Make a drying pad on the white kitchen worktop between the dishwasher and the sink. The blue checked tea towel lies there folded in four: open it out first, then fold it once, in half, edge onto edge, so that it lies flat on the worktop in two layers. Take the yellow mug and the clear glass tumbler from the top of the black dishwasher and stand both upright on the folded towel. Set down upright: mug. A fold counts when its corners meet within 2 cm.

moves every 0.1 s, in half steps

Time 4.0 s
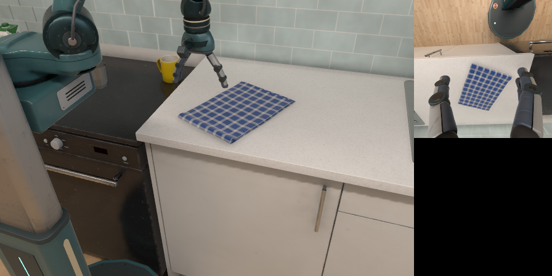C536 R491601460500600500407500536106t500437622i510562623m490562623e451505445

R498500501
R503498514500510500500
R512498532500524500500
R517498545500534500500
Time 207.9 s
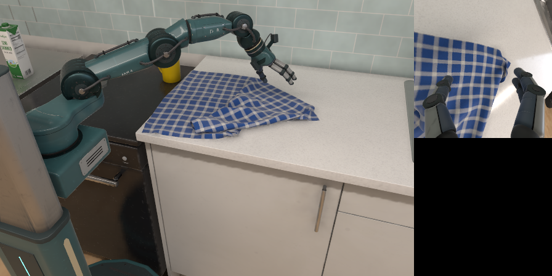C536 R548633520554584506561467428100t500442622i510556623m490556623e464594497

R435502549506526528500
R435500549507528525500
R433500549509528524500
R429502551511528524500
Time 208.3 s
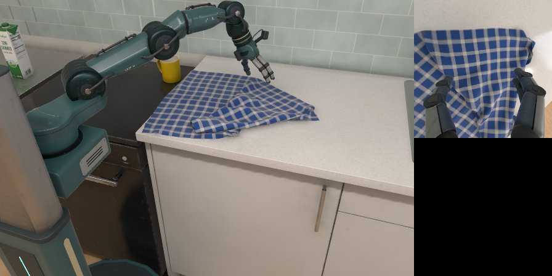C536 R534634531538592502549481415100t500442622i510557623m490557623e462591503

R429502551512528521500
R428504551514526520500e480504527
R425514550512524521500
R426528548509522524500
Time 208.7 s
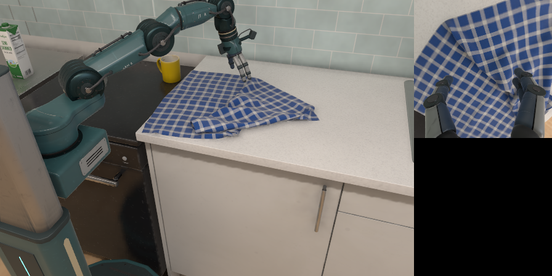C536 R519635542524597505533496406100t500442622i510557623m490557623e457591509

R435550538500516523500
R450570526495508519500
R467572515496504512500
R481562505
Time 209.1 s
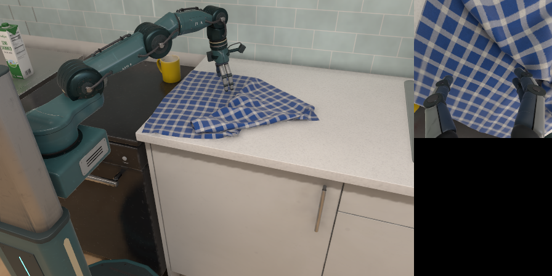C536 R508649549511599502526499403100t500442622i510557623m490557623e455595513

R489546500
R495528498
R499514496
hold
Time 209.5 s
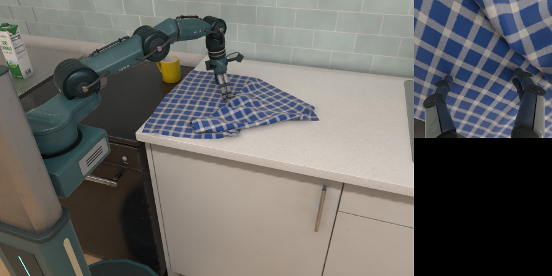C536 R506655549511599502525499403100t500442622i510557623m490557623e454597514

R501504497498500501500
hold
hold
hold
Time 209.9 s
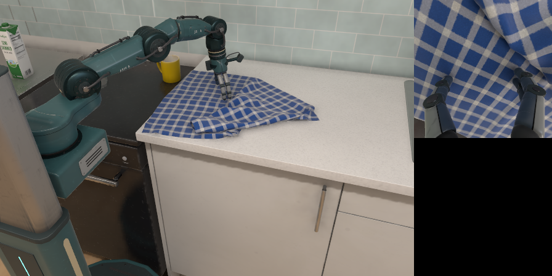C536 R506655549510599502525499403101t500442622i510557623m490557623e454598514

R512504493499502496500t500501501m500500501
R525506486499506492500
R535506480500510489500t500502501m500499501
R539506479500510489500t500504501
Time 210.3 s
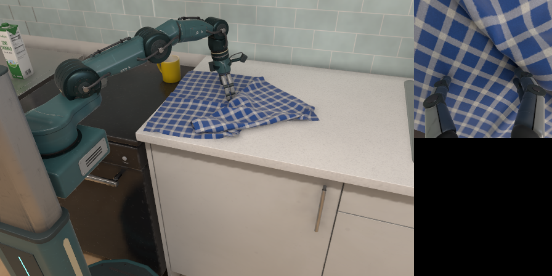C536 R511655547516599502521498402103t500439621i510557623m490558623e455598513

R541506478500510489500t500505501
R542506480500510489500t500505501
R536506482500508489500t500505501m500498500e510520494
R530506484500506489500e505518496
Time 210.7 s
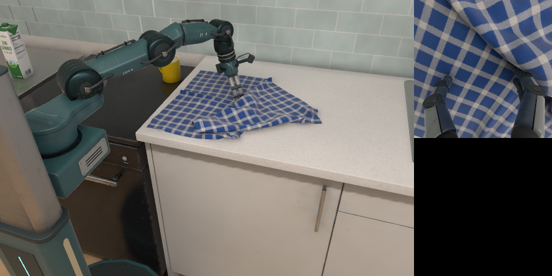C536 R519655544523597501515498401101t500442621i510557623m490557623e458600511

R519506488500504494500t500505502e505506496
Rm500498501e504504499
hold
Rm500498501
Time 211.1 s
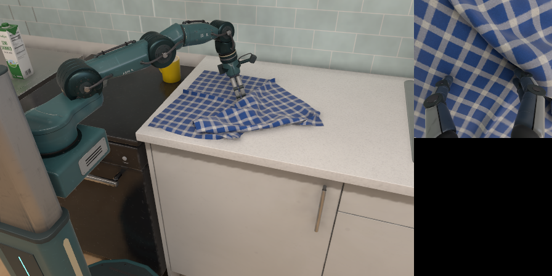C536 R520655543525597502514498401100t500442622i510557623m490557623e459601511

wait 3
Rm500497501
hold
R502506499499502496500
R505506509499502492500
R506506515498502490500
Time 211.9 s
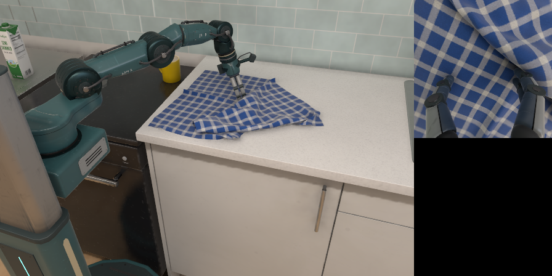C536 R521655545529596502513498401098t500444623i510557623m490557623e458601511

R505508519498502488500
R503508514499502492500t500501501
hold
R500508500497500499500t500499500
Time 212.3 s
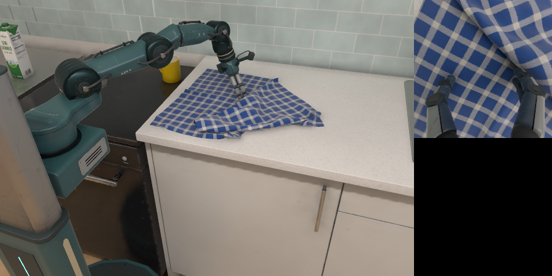C536 R522655547533594502511498401096t500446623i510557623m490557623e456602513

Rt500498500
hold
R496496501t500497499
R492476501
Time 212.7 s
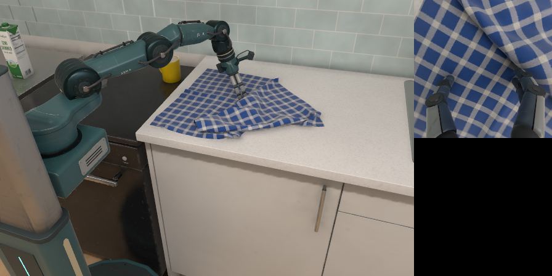C536 R521654548533594501512497401098t500443623i510557623m490555624e456602513

R486450491498502505500t500498499m500499500
R478432472499506515500m500501499
R477434451500510523500m500502499
R479448435499512530500
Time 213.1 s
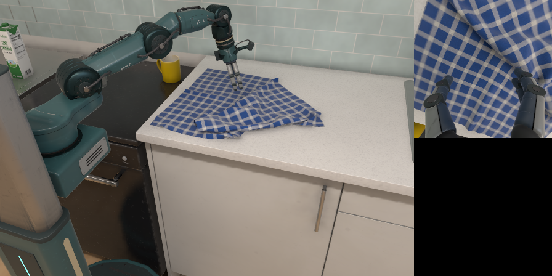C536 R517642541522598500507498400099t500442622i510557623m490556623e457594510

R479460422500516534500
R476468411501520532500
R472476399501522525500e497470454
R466484395501524515500e477472457
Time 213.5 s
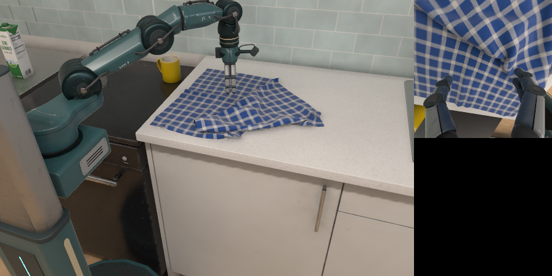C536 R512636522502600499492499400100t500442622i510557623m490556623e459586501

R465490393500526506500
R463494392499526503500
R465498393499526503500
R467500393498526501500
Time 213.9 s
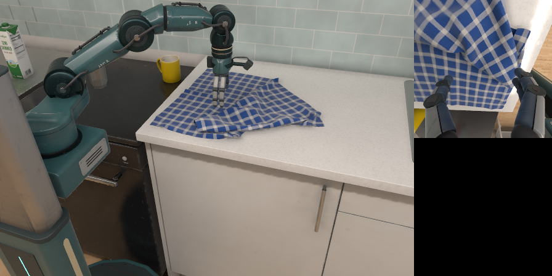C536 R505635500500600500473500404100t500442622i510557623m490556623e449580491

R469504398498524501500
R470508406498520501500e470488460
R478516425498514501500e478500466
R483522444
